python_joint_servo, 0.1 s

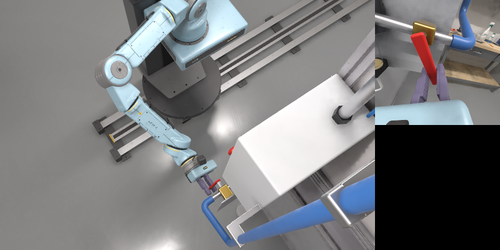R joints 74 76 58 102 121 45 -68, 658 -310 942, 100 1 0, 1 -88 47, 15. Torso joints 528. Camera 798 -488 2297, -26 17 -95, 55 84 0
arm.servo_j([1.299, 1.330, 1.008, 1.785, 2.107, 0.791, -1.184])
arm.gripper.move(0.015)
torso.move(0.528)

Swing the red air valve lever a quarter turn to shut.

arm.servo_j([1.306, 1.365, 1.035, 1.796, 2.128, 0.788, -1.074])
arm.gripper.move(0.000)
